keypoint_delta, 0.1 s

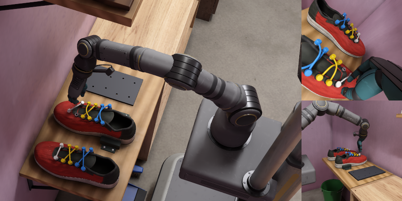R -81 1404 899, 9 97 22, -55 23 -80, 7, tips 13 25 104, 13 53 106, 5 37 62. Base. Camera 1515, 9 84 54, 99 -11 0

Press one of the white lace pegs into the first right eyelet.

R494497519515506462508501481t500500501i500500500m500500499 B500500500
